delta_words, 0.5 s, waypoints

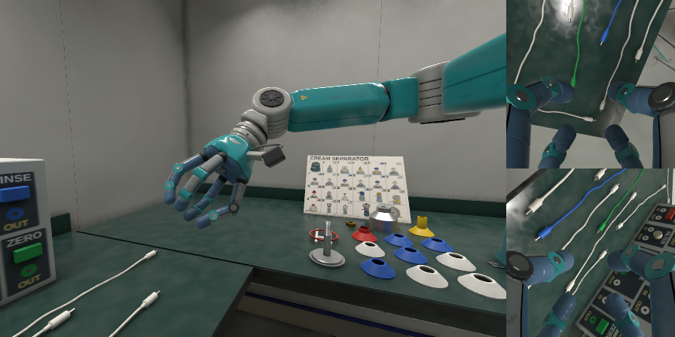R -89 83 280, -57 67 -48, -82 -53 24, 40, tips 0 -27 123, 27 0 123, 0 27 123, -27 0 123. L -391 -37 -91, 0 100 0, 76 0 64, 40, tips 0 27 123, 27 0 123, 0 -27 123, -27 0 123. Base. Head -40 6. Camera 305, 0 10 100, 100 0 0

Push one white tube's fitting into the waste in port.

R right 0 tipaway 0 open 1t500500500i500500500m500500500r500500500 L right 1 tipaway 0 open 1t500500500i500500500m500500500r500500500 B494488655
